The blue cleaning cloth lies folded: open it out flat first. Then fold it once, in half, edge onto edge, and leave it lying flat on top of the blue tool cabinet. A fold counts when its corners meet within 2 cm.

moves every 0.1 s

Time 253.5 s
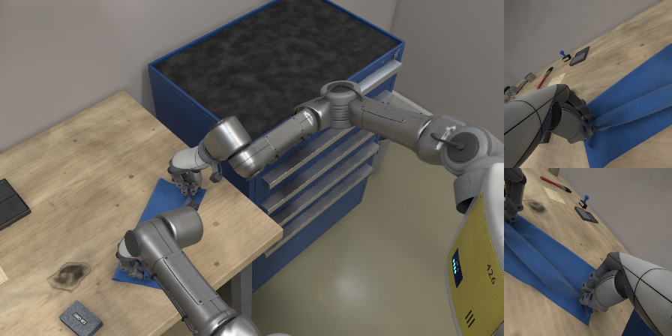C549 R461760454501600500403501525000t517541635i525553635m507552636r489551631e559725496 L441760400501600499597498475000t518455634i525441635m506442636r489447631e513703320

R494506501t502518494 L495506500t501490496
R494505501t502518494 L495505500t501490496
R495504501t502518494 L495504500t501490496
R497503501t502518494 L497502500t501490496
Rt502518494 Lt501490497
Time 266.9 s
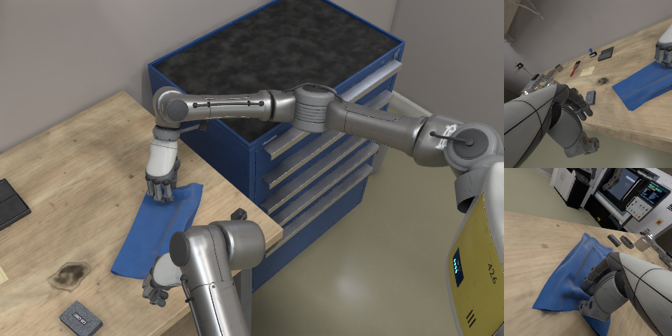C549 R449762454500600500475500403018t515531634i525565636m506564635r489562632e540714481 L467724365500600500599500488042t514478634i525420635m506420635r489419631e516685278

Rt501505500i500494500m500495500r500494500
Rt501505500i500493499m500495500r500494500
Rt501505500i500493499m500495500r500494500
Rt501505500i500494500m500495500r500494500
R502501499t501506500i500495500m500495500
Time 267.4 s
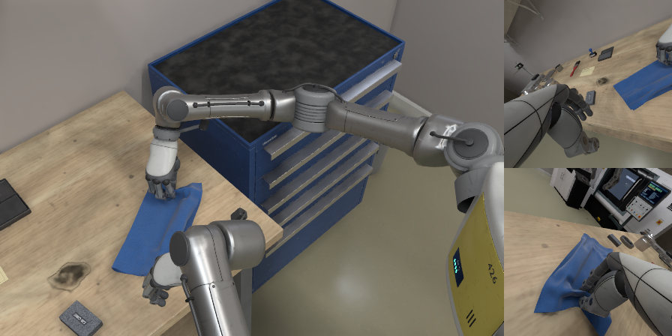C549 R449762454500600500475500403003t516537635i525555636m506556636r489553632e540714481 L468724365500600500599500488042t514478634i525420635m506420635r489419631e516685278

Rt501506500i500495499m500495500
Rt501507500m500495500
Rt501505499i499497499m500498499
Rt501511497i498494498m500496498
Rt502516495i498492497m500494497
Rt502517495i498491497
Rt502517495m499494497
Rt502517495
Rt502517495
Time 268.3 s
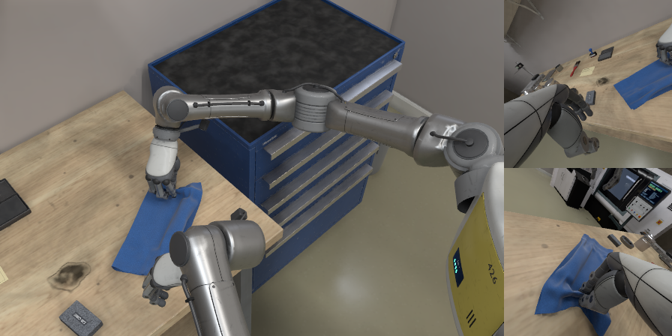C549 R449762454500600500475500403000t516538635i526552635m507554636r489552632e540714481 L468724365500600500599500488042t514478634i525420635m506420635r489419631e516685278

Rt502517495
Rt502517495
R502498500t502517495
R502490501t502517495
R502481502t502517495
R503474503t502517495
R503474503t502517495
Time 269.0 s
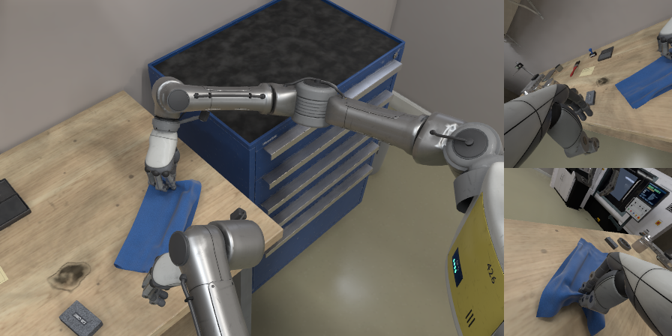C549 R450755456500600500475500403000t516538635i526552635m507554636r489552632e540711482 L467724365500600500599500488042t514478634i525420635m506420635r489419631e516684278

R503478503t502517495
R502486501t502517495
R501493500t502517495
Rt502517495
Rt502517495
Rt502517495
Rt502517495
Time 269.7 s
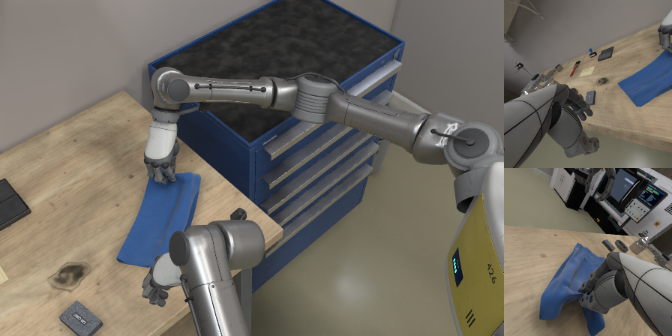C549 R450750457500600500475500403000t516538635i526552635m507554636r489552632e540708483 L467724365500600500599500488042t514478634i525420635m506420635r489419631e516684278

R503495504t502517495
R505489513t502517495
R507483522t502517495
R508479528500501500500t502517495e502485505
R509479531t502517495e501482505
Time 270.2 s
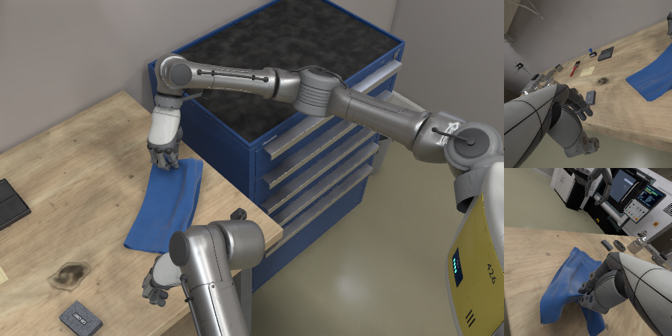C549 R452745464500600500475500403000t516538635i526552635m507554636r489552632e542704486 L467724365500600500599500488042t514478634i525420635m506420635r489419631e516685278

R510480533500501500500t502517495
R511482533500501500500t502517495
R513485533500501500500t502517495
R515487534500502500500t502517495
R517488534500503500500t502517495
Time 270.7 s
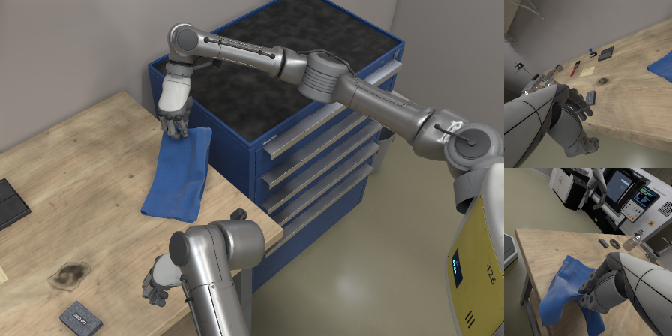C549 R458736484500600500472499404000t516538635i526552635m507554636r489552632e546698491 L467724365500600500599500488042t514478634i525420635m506420635r489419631e516685278

R518490535501503499500t502517495
R519492535501503499500t502517495
R520494534500504500500t502517495
R521497534500504500500t502517495
R523499533501505500500t502517495
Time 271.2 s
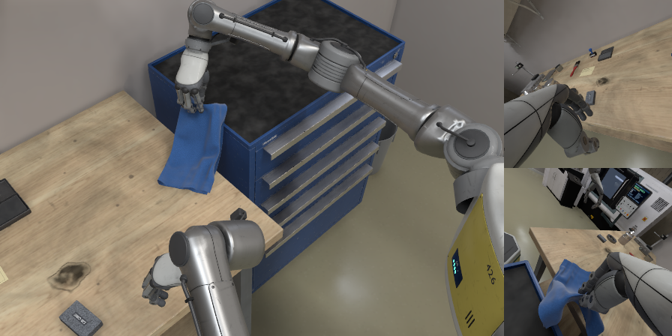C549 R467733503500600499466499406000t516538636i526552635m507554636r489552632e552695497 L467724365500600500599500488042t514478634i525420635m506420635r489419631e516685278

R524498531501505500500t502517495
R525498531500506500500t502517495e516494512
R526498531500506500500t502517495e517495511
R527499530501507500500t502517495e518498512
R528499528500507499500t502517495
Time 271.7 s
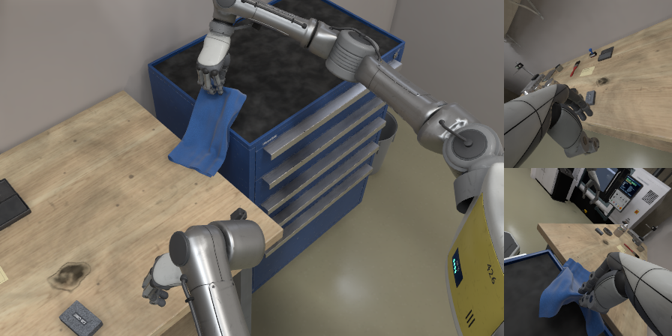C549 R479733521500600500456500410000t516538636i526552635m507554636r489552632e564694506 L467724365500600500599500488042t514478634i525420635m506420635r489419631e516685278

R529499528500506499500t502517495
R530499527500506500500t502517495
R531500526500507500500t502517495
R533500526500507500500t502517495
R533500525500507500500t502517495
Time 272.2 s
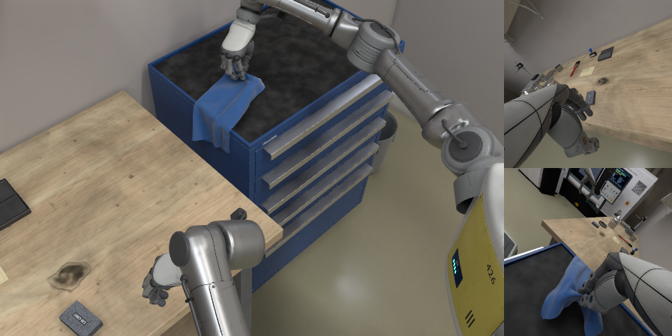C549 R495733536500600500445500417000t516538636i526552635m507554636r489552632e578692512 L467724365500600500599500488042t514478634i525420635m506420635r489419631e516685278

R533501524500507500500t502517495
R532501523500507500500t502517495
R532501522500506500500t502517495
R532501522500506500500t502517495
R533502522500506500500t502517495e518492504
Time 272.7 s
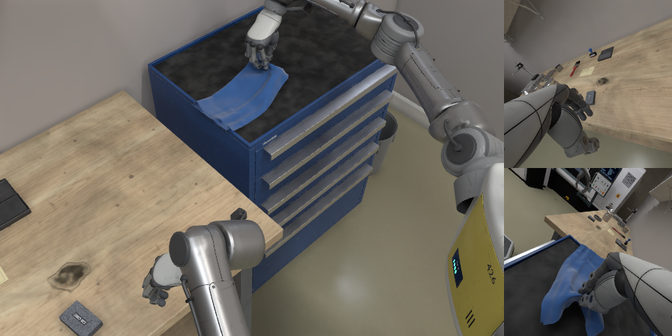C549 R511734550500600500435500424000t516538636i526552635m507554636r489552632e592689517 L467724365500600500599500488042t514478634i525420635m506420635r489419631e516685278

R534502522500506500500t502517495
R534501522501506500500t502517495
R533502521501505500500t502517495
R530501519500505500500t502517495
R526501516500504499500t502517495
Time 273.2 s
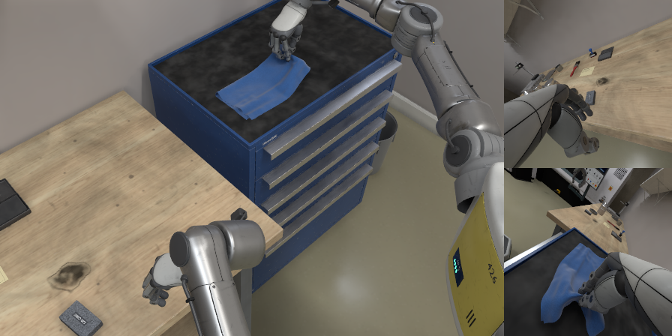C549 R528736562500600500428500431000t516538636i526552635m507554636r489552632e603685518 L468724365500600500599500488042t514478634i525420635m506420635r489419631e516685278

R521501512500503499500t502517495
R515500507500502500500t502517495
R507499502t502517495
Rt502517495
Rt502517495
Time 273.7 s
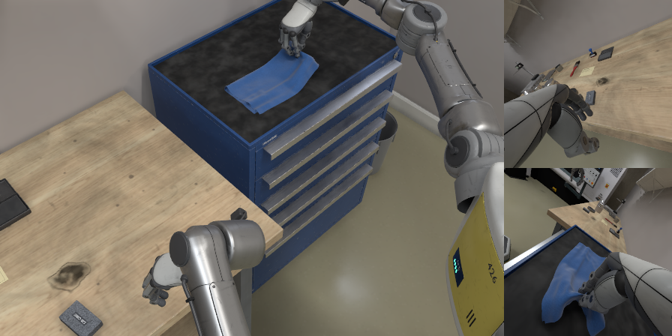C549 R534737566500600500425500433000t516538636i526552635m507554636r489552632e604684518 L467724365500600500599500488042t514478634i525420635m506420635r489419631e516685278

Rt502517495
Rt502517495
Rt502517495
R503499497t502517495
Rt502517495
Rt502517495
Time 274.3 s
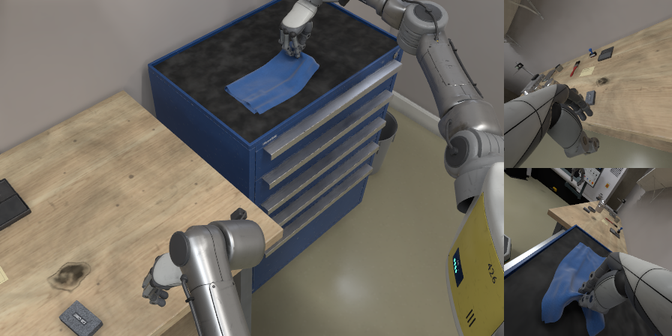C549 R534737566500600500426500433000t516538636i526552635m507554636r489552632e605684518 L467724365500600500599500488042t514478634i525420635m506420635r489419631e516685278

Rt502517495
Rt502517495
Rt502517495
Rt502517495
R502499498t502517495
R503504499t502517495
R505509501t502517495
R504512500t502517495
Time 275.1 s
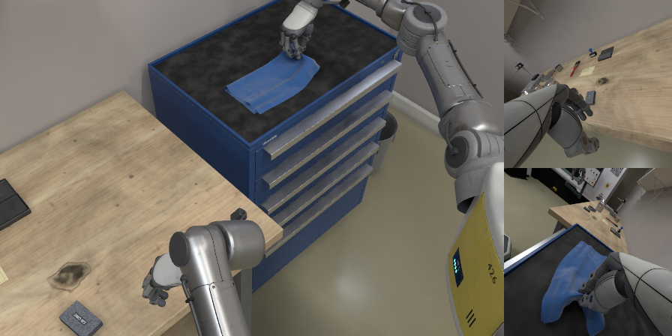C549 R535740567500600500425500433000t516538636i526552635m507554636r489552632e605684519 L467724365500600500599500488042t514478634i525420635m506420635r489419631e516685278

R501511498t502517495
R498510495t502517495
R497509493t502517495
R496507493t502517495
R497505494t502517495
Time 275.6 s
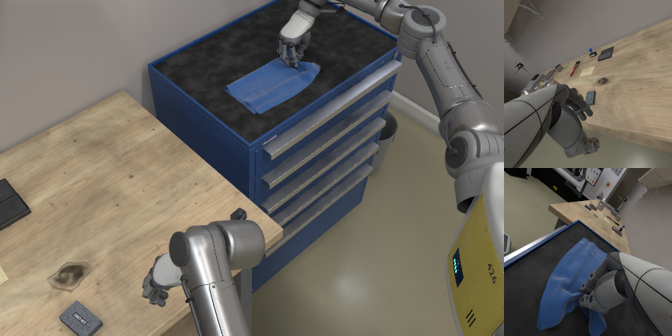C549 R533745565500600500426500433000t516538636i526552635m507554636r489552632e605687519 L467724365500600500599500488042t514478634i525420635m506420635r489419631e516685278

R497504494t502517495
R498504495t502517495
R499502496t502517495
Rt502517495
Rt502517495
Rt502517495
Rt502517495
R501500499t502517495
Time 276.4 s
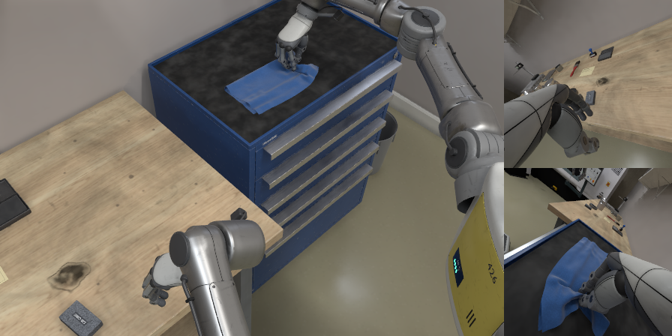C549 R532747563500600500425500433000t516538636i526552635m507555637r489552632e605688519 L467724365500600500599500488042t514478634i525420635m506420635r489419631e516685278

R501501498t502517495
Rt502517495
Rt502517495
Rt502517495
Rt502517495
R502500499t502517495
R503500500t502513496i498497499m500497498r500502500
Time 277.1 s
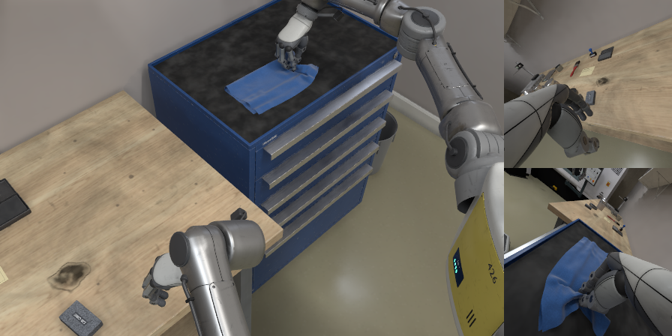C549 R532747563500600500425500433000t516538636i526552635m507555637r489552632e605688519 L467724365500600500599500488042t514478634i525420635m506420635r489419631e516685278

R504500501501501499500t501510498i499501500m500499498r500504500
R505500502t501503499i500508501m500505499r500508500
R506500502500500500500t501506499m500501499r500504500
R506500502t501503498i500509499m499504499r500505500
R506500502t501504499i500509500m499501499r500501500
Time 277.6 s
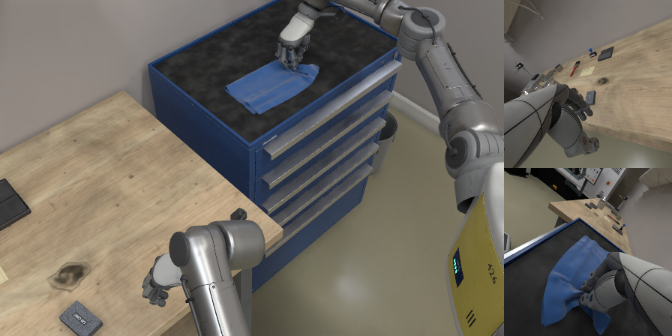C549 R533747565500600500425500434002t517541635i525558637m507559635r489559632e605688519 L467724365500600500599500488042t514478634i525420635m506420635r489419631e516685278

R506499502t500500499i500513498m499504499r500504500
R506499502i500504499m500503500r500502500
R506499502t499494500i500501500m500506500r500505500
R505499502t499494500m501503500
R505499501t498491500i500502500m500505500r500507500
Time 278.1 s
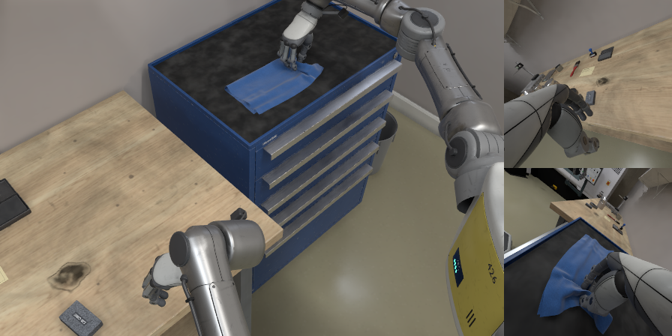C549 R536747567500600500425501434012t517538634i525566635m506566635r489564632e605688519 L467724365500600500599500488042t514478634i525420635m506420635r489419631e516685278

R505499501i500501500m500501501r500503500
R506498502t499492500i500504500m500504500r500505500
R506499502t499494500m500503500r500503500
R506499502t499495500i500505500m500506500r500506500
R505499501t500499500i500502500m500503500r500503500
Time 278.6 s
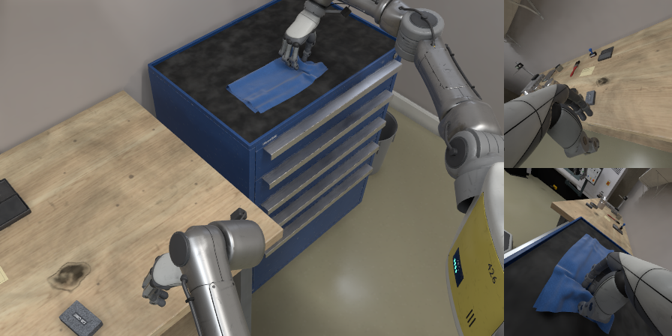C549 R538748569501600500425501434027t515528634i525571635m506571635r489572632e605689519 L467724365500600500599500488042t514478634i525420635m506420635r489419631e516685278

R505499501t499497500i500505500m500505500r500505500
R506499502t500498500i500504500m500503500r500502500
R506499502500500501500t499495501i500507500m500505501r500505500
R505499501t499491501i500510500m500507501r500507500
R504499500t498489500i500511500m500507500r500508500
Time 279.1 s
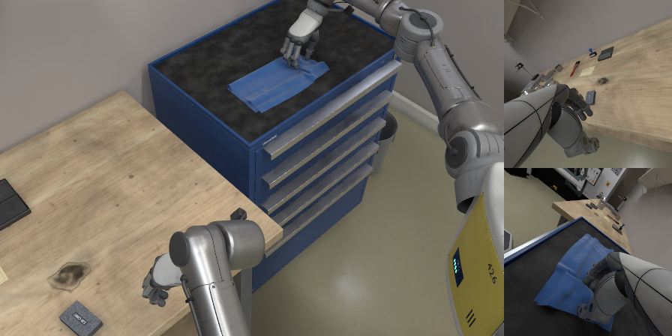C549 R540747571500600500425500434041t514523634i525581635m506579636r489579632e604689519 L467724365500600500599500488042t514478634i525420635m506420635r489419631e516685278

Rt498490500i500505500m500506500
Ri500499500m500504500
Ri500497500m500503500
Rt500499500
Rt501506500m500499500r500497500
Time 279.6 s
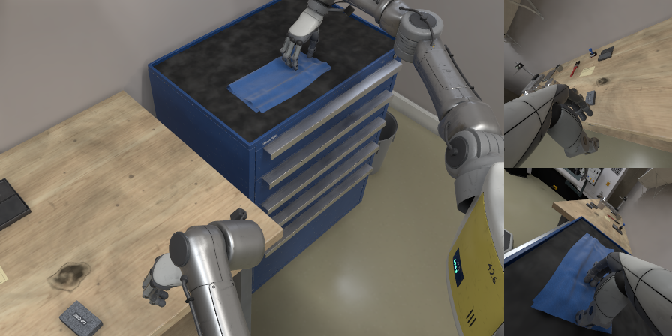C549 R540748571500600500425500434054t513514634i525584635m506585635r489584632e604689519 L467724365500600500599500488042t514478634i525420635m506420635r489419631e516685278

Rt501512499i500496500m500496500r500495500
Rt501518497i499493499m500494499
Rt501515497i499492499m500494499r500496500
Rt500507499m500495499r500495500
Rt499500501i500498500m500497500r500495500
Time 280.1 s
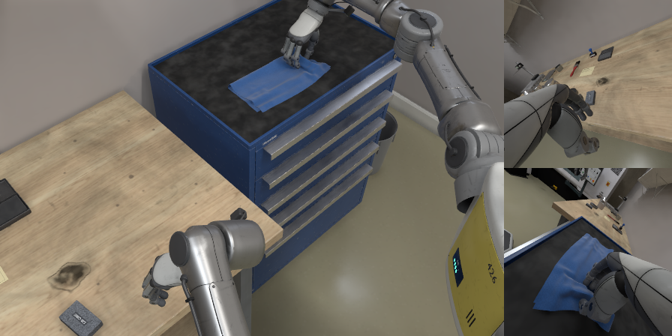C549 R540748571500600500425500434028t516532632i524576635m506577634r489576632e604690519 L467724365500600500599500488042t514478634i525420635m506420635r489419631e516685278

Rt499497501r500496500
Rt499497501m500499501r500497500
Rt499497501r500497500
hold
Rm500499500
Rt499498500i501501501
R503499499t499495500i501504501m500503500r500505500
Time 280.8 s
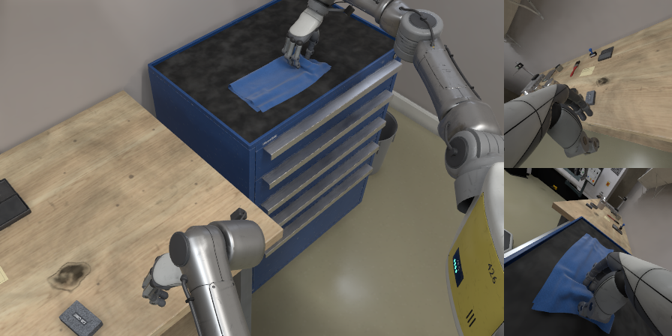C549 R540748571500600500425500434032t515528634i524576635m506575635r489571632e604689519 L467724365500600500599500488042t514478634i525420635m506420635r489419631e516685278

R504500500t499496500i500502500m500503500r500506500
R504500500t499493500i500505500m500506500r500510500
R503500500t499497500i500501500m500502500r500505500
R503500500t499494500i500504500m500505500r500505500
R504500500m500503500
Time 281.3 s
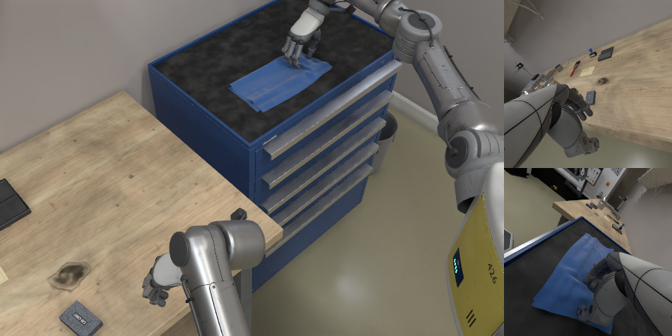C549 R541748572500600500425500434042t514522634i525580635m506580635r489581632e603690519 L467724365500600500599500488042t514478634i525420635m506420635r489419631e516685278

R504500500t499492500i500506500m500506500r500505500
R504500500t499495500i500503500m500504500r500502500
Rt499493500i500506500m500506500r500504500
R503500499t499495501
R503500500499500500500t499492500i500508500m500508500r500506500
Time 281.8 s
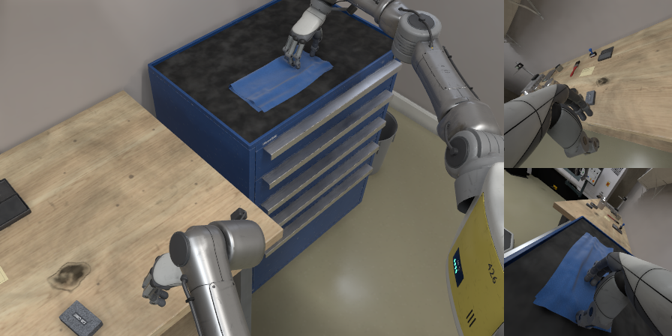C549 R542748573500600500425500434059t512513634i525588635m506588635r489587632e603690519 L467724365500600500599500488042t514478634i525420635m506420635r489419631e516685278

R503499499t498490500i500511500m501511501r500508500
R502499498500500500500i500513499m501513500r500510500
Rt499497500i500508500m500511500
Ri500499500
hold
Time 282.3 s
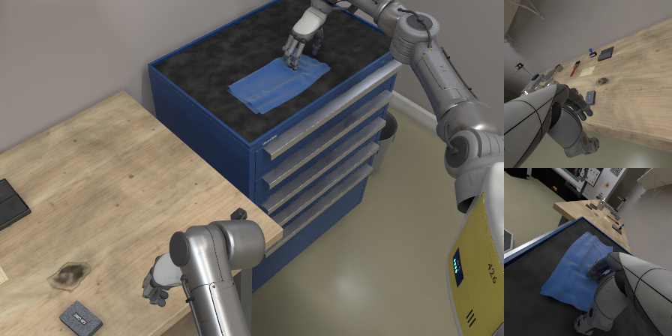C549 R543748573499600499425499434082t511504634i525601635m507603635r489598632e602691519 L467724365500600500599500488042t514478634i525420635m506420635r489419631e516685278

Rm500500501
Rm500499500
Ri500499500m500498500
Rm500497500
Rm500496500
R502494498m500496501
R502485498m500496501
